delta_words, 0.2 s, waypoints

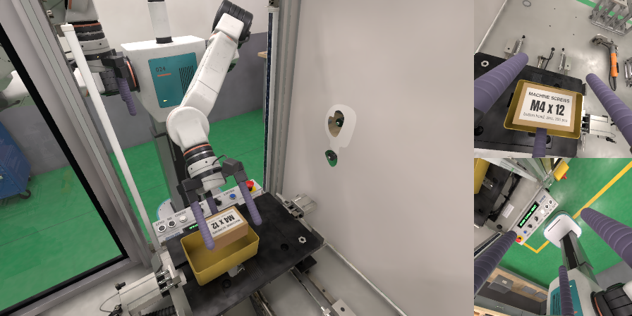R -322 221 556, 0 100 0, -86 0 -51, 116. L -31 399 302, 37 68 -64, -57 -37 -73, 106. Camera 665, -2 58 82, 100 4 0

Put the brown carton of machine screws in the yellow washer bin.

R right 1 tipaway 0 L left 8 down 1 near 7 cw 1 close 16
